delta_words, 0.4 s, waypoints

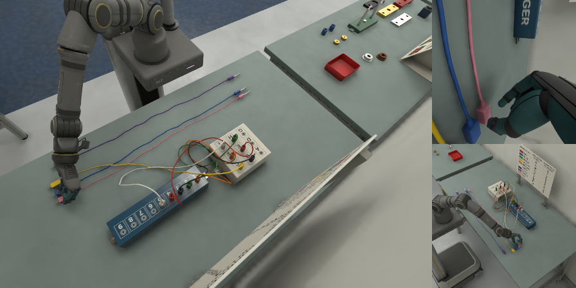R -394 718 189, -54 71 -45, 64 1 -76, 11, tips 13 23 104, 13 57 106, 5 36 62. Base. Camera 747, 8 87 48, 100 -10 0

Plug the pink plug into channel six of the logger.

R left 2 down 16 tipaway 0 close 1t500500500i500500500m500500499 B500500500
